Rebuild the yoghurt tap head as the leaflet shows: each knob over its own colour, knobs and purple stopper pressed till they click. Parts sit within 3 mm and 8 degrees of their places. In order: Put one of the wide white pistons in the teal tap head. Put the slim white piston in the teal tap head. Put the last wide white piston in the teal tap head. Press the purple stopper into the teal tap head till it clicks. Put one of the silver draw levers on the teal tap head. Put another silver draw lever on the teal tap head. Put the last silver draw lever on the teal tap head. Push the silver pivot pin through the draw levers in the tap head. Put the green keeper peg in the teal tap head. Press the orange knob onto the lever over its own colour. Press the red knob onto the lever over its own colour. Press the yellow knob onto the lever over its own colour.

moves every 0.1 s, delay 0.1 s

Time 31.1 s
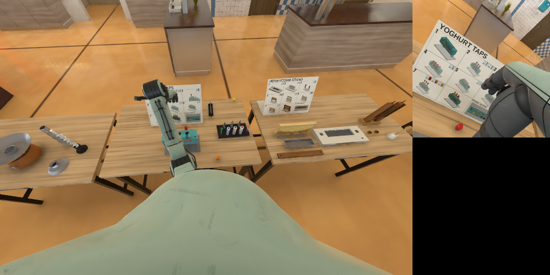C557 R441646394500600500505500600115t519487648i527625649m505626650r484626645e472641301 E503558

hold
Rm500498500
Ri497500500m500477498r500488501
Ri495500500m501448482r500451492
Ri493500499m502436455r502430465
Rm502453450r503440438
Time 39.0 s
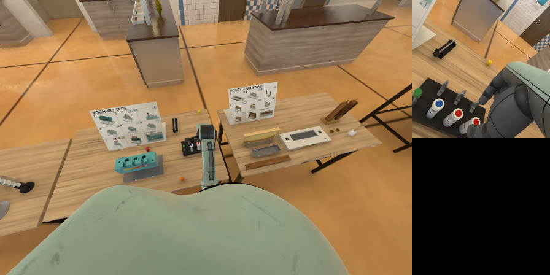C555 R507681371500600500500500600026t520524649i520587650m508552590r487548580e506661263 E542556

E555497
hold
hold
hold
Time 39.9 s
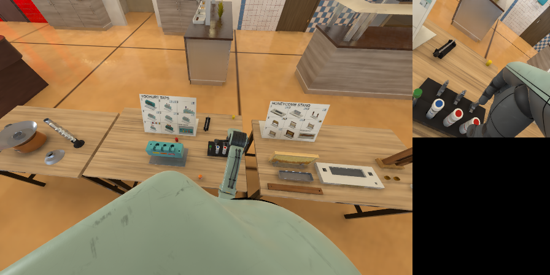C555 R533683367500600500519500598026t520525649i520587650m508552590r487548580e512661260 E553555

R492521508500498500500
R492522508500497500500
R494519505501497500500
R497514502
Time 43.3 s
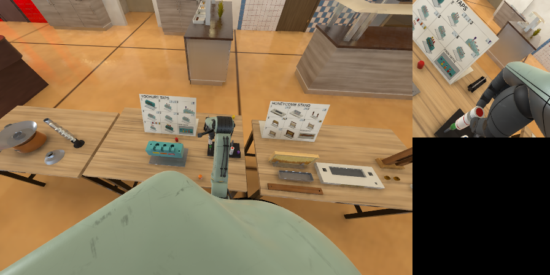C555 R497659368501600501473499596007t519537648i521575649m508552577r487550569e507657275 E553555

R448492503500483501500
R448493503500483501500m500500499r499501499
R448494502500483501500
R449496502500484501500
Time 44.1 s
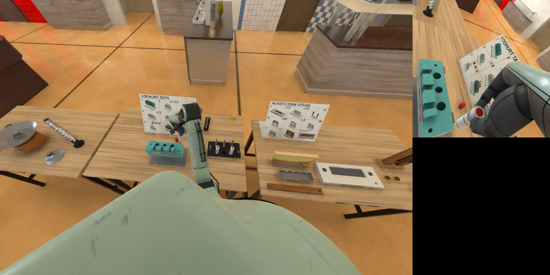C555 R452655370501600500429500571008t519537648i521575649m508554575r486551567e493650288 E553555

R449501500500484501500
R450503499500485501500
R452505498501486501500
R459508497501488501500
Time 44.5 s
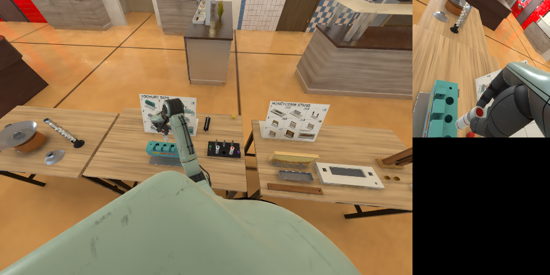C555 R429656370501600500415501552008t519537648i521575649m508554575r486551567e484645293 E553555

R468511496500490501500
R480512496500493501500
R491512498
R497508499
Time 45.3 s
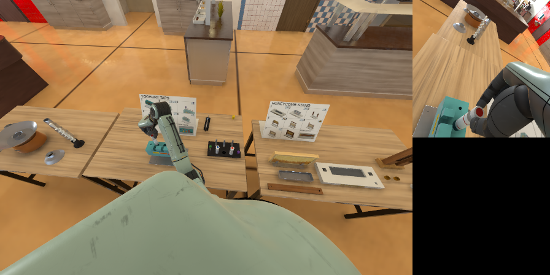C555 R417662368500600500409500541008t519537648i521575649m508554575r486551567e480644292 E553555

R500508499
R501510499
R500509500
R500513500
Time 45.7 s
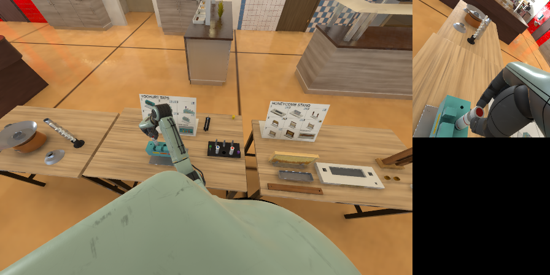C555 R417666368499600500409500541008t519537648i521575649m508554575r486551567e481645291 E553555

R500518499
R500522499
R500523500
R500520500
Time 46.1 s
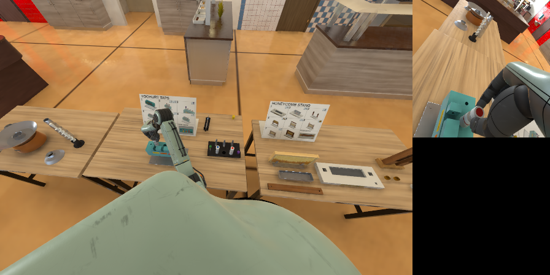C555 R417674368499600500409500540008t519537648i521575649m508554575r486551567e482647288 E553555

R501515500
R501508500
R500502500
hold
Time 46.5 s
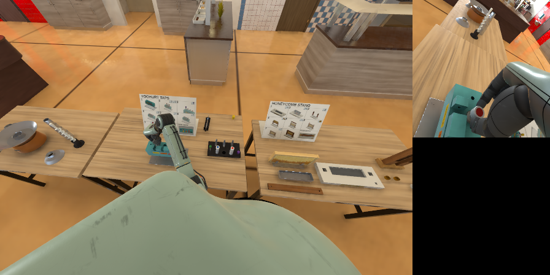C555 R417680368499600500409500541008t519537648i521575649m508554575r486551567e483648287 E553555

hold
R500500499t502507498i501493498
Rt501500500i500499500
R500500500t500499500i500501500
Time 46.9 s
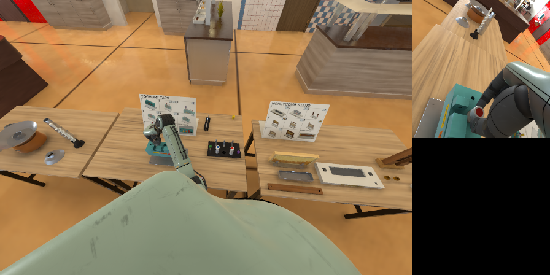C555 R417680368499600500409499541009t520536648i521575650m508554575r486551567e483648287 E553555

R500499500
R502491500t499500500i500501500
R506481500t500499500i500501500
R518477501500501500500t500495500i499505500m500500501r500500501
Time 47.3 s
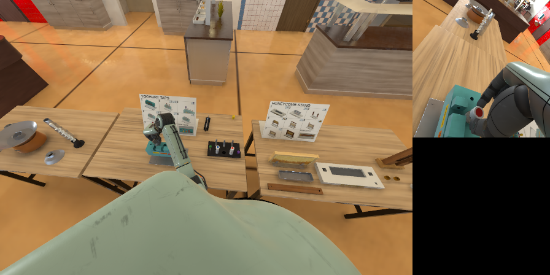C555 R418676368499600500409499541011t519535648i521577650m508554575r486551567e483648287 E553555

R533480501500502500500t500491500i499509500m500499506r500498506
R545486501500503500500t500492500i499508500m500498509r501497508
R552492502500504500500t500494500i499505500m500498509r501497508
R555499503499504500500m500500507r500499506
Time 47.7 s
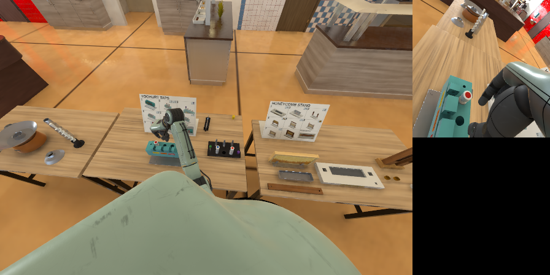C555 R436669369499600501411498545023t519527648i520586650m508551584r487548575e491650286 E553555

R555503503499504499500m500500503r500500504
R554506503499504499500i500501500m500500503r500501503
R554508503500505499500m500501502r500500502
R554511502500505499500
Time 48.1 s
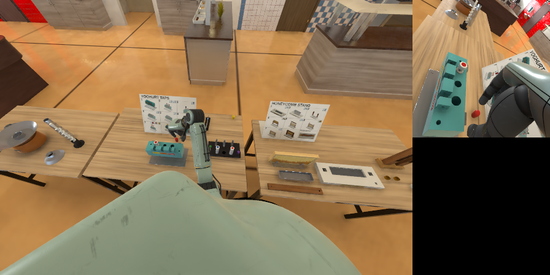C555 R460671370499600501414498551025t519525648i520587650m508552588r487549579e500653283 E553555

R554512502499504499500m500501501
R553514502499504499500
R552515502500504499500
R551516502500504499500
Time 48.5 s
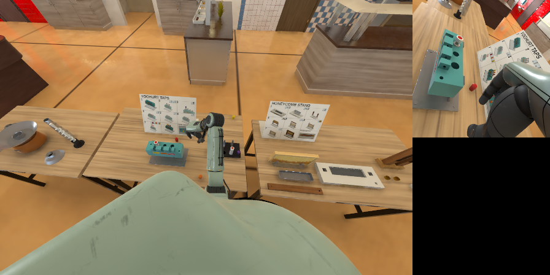C555 R484677371499600501417499556026t519525648i520587650m508552589r486548580e509655279 E553555

R551518501500504499500
R550519501500503499500
R547520501500503499500
R541519500500503499500
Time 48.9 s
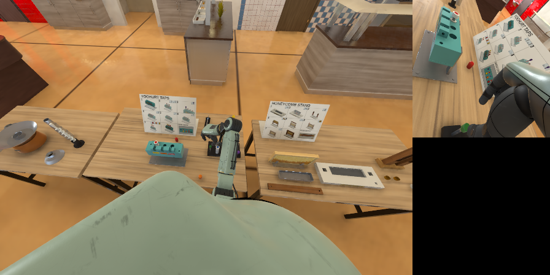C555 R506686372499600501420499560026t519525648i520587650m508552589r486548580e516655278 E553555

R532517499
R521515500500501499500
R511514500
R504508499
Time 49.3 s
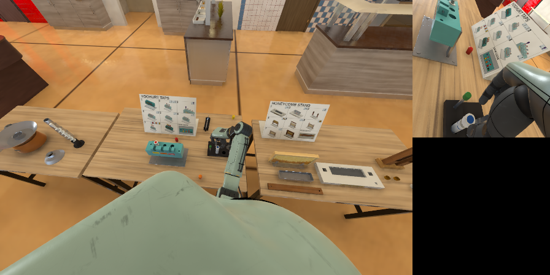C555 R516693372499600500421499562026t519525648i520587650m508552589r486548580e519655277 E553555

hold
R500500500
hold
R500501500t500501500i500499500
R499507499t500504500i500496500
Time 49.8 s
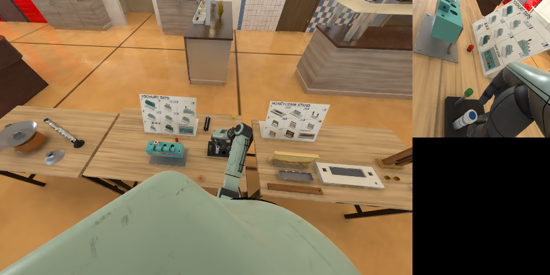C555 R517694372500600501421500562026t519525648i520587650m508552589r486548580e519655277 E553555

R499513498
R499513498i500496500
R500508500t500503500i500496500
R500504500i500496500
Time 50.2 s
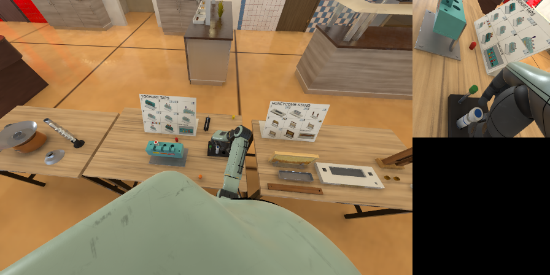C555 R516699371500600500421500562019t519529648i520583650m508552589r486548580e518656275 E553555

Rt500503500i500496500
Rt500503500i500496500
Ri500496500
Rt500503500i501495500
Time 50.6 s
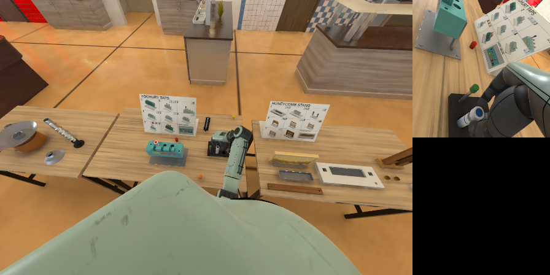C555 R516699371500600500421500562014t519532648i520578650m508552589r486548580e518656275 E553555

Rt500503500i501495500
Rt500503500i501495500
R500498500t500500501i499500500
R500489500t500504499i500495498r500500499
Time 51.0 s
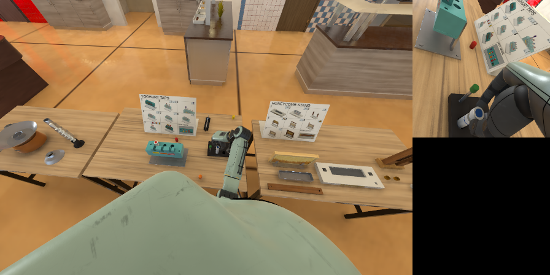C555 R516699371500600500421500562011t519534649i521574650m508552589r486548580e518656275 E553555

R500477500t501510497i502490496m500500496r500500497
R499465500t501515495i502486495r500500496
R497457500i502487496
R491454499500499500500m500500496r500500496
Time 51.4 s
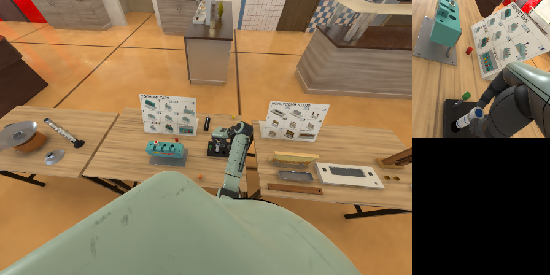C555 R516684371500600501421500562008t519536648i521573649m508553585r486548576e519655278 E553555

R484455498499498500500
R473460499499497500500t502513497m500500496r500500497
R464467499499496501500m500500496r500501497
R457475499499496501500
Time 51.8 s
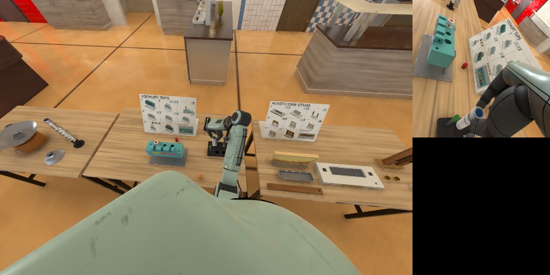C555 R504667370500600501419500558008t519536648i521573649m509553581r486548572e516652283 E553555

R453481499500496500500m500500496r500501497
R452486499500496500500
R451489499500496501500m500501497r500501498
R451491500500496501500
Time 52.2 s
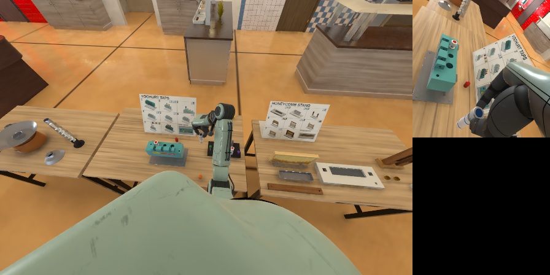C555 R483660370500600501415500553008t519536648i521573649m509553577r486550569e509651287 E553555

R450492499500496501500r500502498
R450494499500496501500
R450495499500496500500
R450497498500496500500
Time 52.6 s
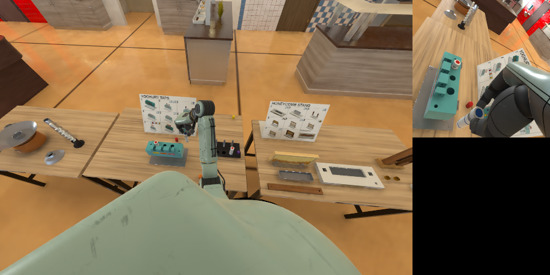C555 R460657370501600500412500548008t519536648i521573649m509554576r486552567e499649290 E553555

R451499498500496501500
R452500498500496501500
R454502497500497501500
R461505496501497501500
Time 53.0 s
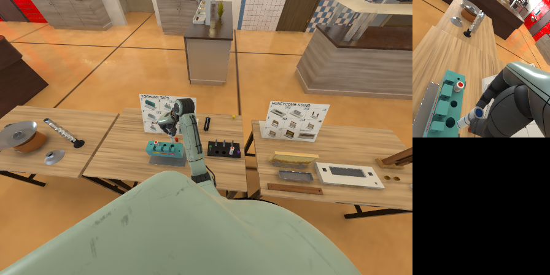C555 R439658368501600499410501543008t519536648i521573649m509554576r486552567e490647292 E553555

R469507496501497501500
R481510497
R491511499
R497507499
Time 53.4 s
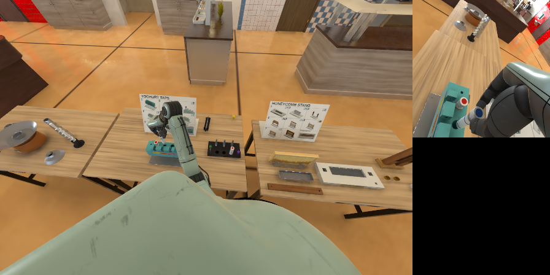C555 R429662367500600500409500540008t519536648i521573649m509554576r486552567e486647290 E553555

R500502500500499500500
hold
hold
R500502500
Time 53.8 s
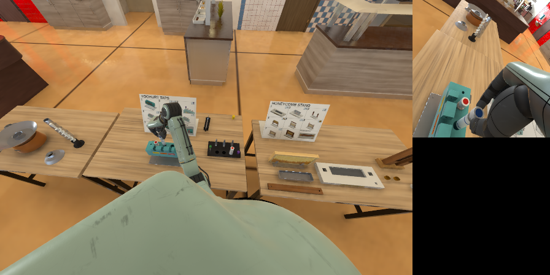C555 R429662367500600500408500540008t519536648i521573649m509554576r486552567e486647290 E553555

R500505500499500500500
R500508500498500500500
R500509501
R500512500
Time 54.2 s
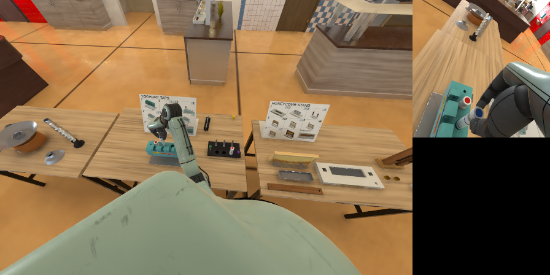C555 R429666367500600498408501540008t519536648i521573649m509554576r486552567e487647290 E553555

R500516499
R500522499
R500525500
R500523500
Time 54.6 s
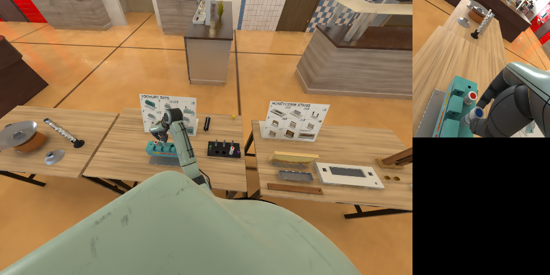C555 R429675367500600498408501540008t519536648i521573649m509554576r486552567e488649287 E553555

R500518500
R500510500
hold
hold
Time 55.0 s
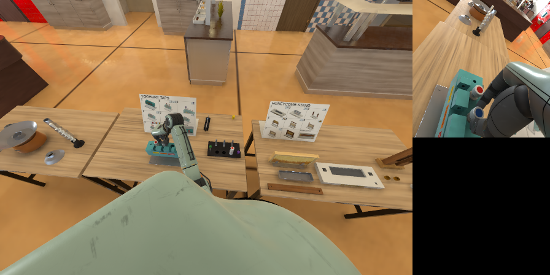C555 R429680367500600498408501540008t519536648i521573649m509554576r486552567e488650285 E553555

R500500500t502510497i502490497
Rt501503499i501497499
Rt500499500i500501500
R501498500
R502490500500501500500t500499500
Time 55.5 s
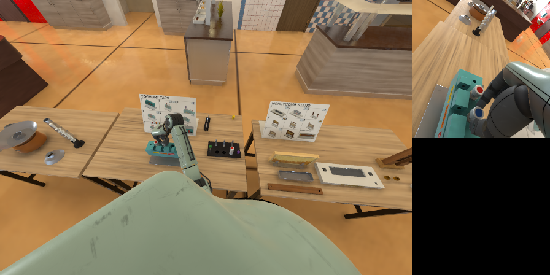C555 R429680367500600498408501540011t519534648i521575650m509554576r486552567e488650285 E553555

R505482500i500501500
R518479501500504500500t500497500i499503500
R533480502500507500500t500493500i499508500m500499503r500499504
R545486502500507500500t500491501i498511500m500499507r500499506
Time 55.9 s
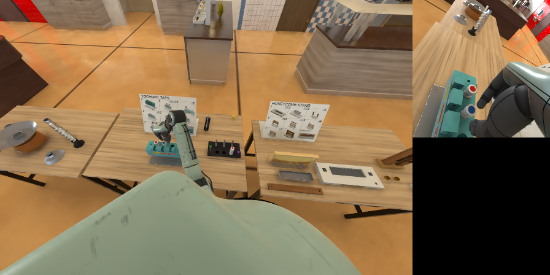C555 R437671368500600499411501545016t519531648i520579650m509554576r486551568e491650286 E553555

R552493502500507500500t500494500i499508500m499501508r500499506
R555499502500508500500t500497500m499500507r500499506
R555502502500508500500i500501500m500500503r500499506
R555505501499507499500m500500503r500498505
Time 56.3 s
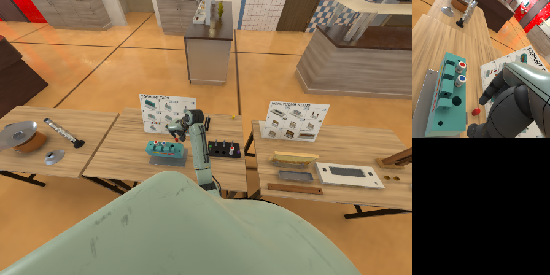C555 R460670369499600500417499556026t519525648i520587650m508553585r486550576e500653282 E553555

R554506501500506499500m500500503r500499503
R554508502500506499500
R554509501500506499500m500500502r500500501
R554510500500506499500m500500502
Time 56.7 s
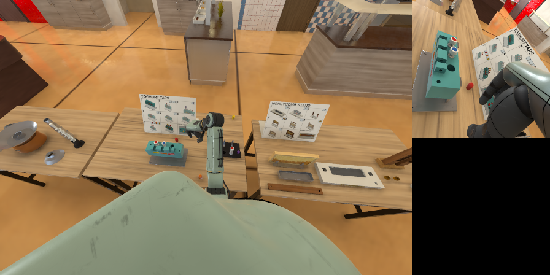C555 R484673370499600500423499563026t519525648i520587650m508553588r486548579e508655278 E553555

R554511501500506499500
R553512501500506499500
R552513500500506499500
R552514500500506499500
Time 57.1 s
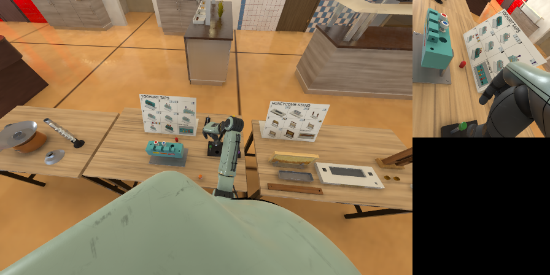C555 R508678370499600500429499570026t519525648i520587650m508553589r486548580e516656276 E553555

R552515500500506499500
R551516500500507499500
R549517499500507499500
R542517498500506499500
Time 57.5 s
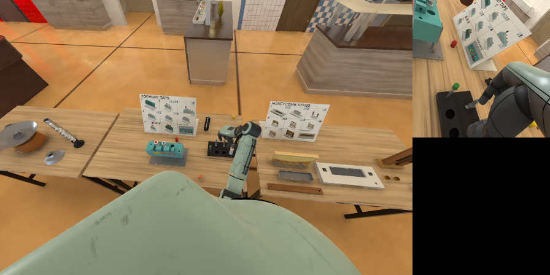C555 R531686370499600500436499577026t519525648i520587650m508553589r486548580e522655275 E553555

R533516499501505499500
R520516499501503499500
R509515499500502499500
R503509499
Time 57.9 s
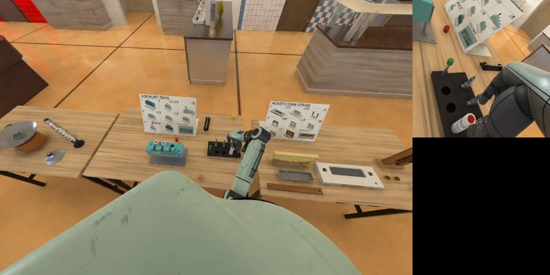C555 R541693369499600501440499580026t519525648i520587650m508553589r486548580e525655274 E553555

hold
hold
hold
hold
R499507500t500503500i500497500
